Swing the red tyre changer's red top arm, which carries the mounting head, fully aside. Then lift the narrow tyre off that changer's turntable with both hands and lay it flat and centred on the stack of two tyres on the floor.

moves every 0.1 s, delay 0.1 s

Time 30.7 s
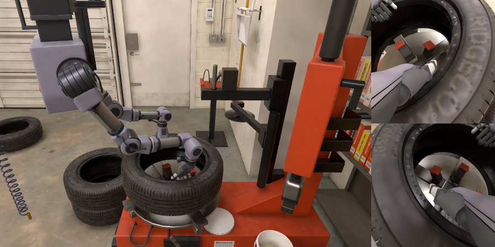C527 R501715496511587451454548575000t559598579i524574602m505569602r487568600l467570587e440640478 L452714596465586537468452582000t561402578i523429600m505433599r487436597l467430590e402640559

R505454494t496502499 L500456503
R506461495t497501499 L500462503
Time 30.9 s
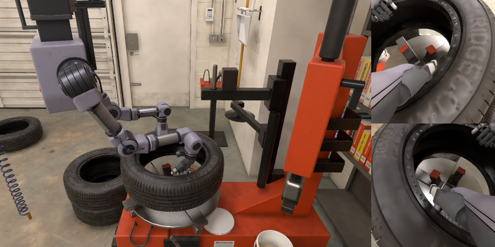C527 R500707495511587452454547575000t557599578i524574602m505569602r487568600l467570587e437641477 L451707595466586537468452582000t560402579i523429600m505433599r487436597l467430589e399641556

R509470497 L503471505
L506479508
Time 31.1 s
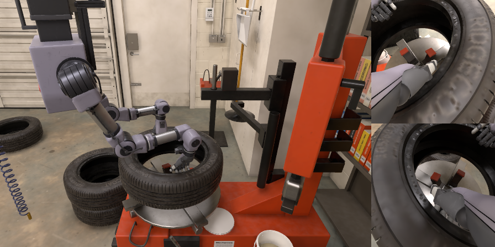C527 R498702494510587451454548575000t555600578i524574602m505569602r487568600l467570587e435642476 L450702593466586537469452582000t561402578i523429600m505433599r487436597l467430590e398642555

hold
R512485501
